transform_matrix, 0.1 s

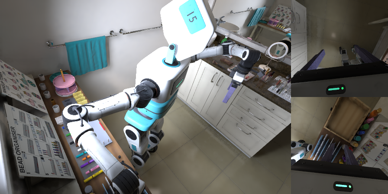R 271 -600 200, 14 1 -99, 3 -100 0, 43. L 406 168 354, 0 0 -100, 0 -100 0, 128. Base. Camera 330 -745 961, -33 65 -68, 84 54 10
right matrix: 0.989 0.030 0.144 0.271 0.030 -1.000 0.006 -0.600 0.144 -0.002 -0.990 0.200; gripper: 0.043
left matrix: 1.000 0.002 0.000 0.406 0.002 -1.000 -0.001 0.168 0.000 0.001 -1.000 0.354; gripper: 0.128
base: 0.000 0.000 0.000

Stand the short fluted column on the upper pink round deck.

right matrix: 0.944 -0.280 0.172 0.266 -0.276 -0.960 -0.050 -0.610 0.180 0.000 -0.984 0.188
left matrix: 1.000 0.002 0.000 0.407 0.002 -1.000 -0.001 0.168 0.000 0.001 -1.000 0.353
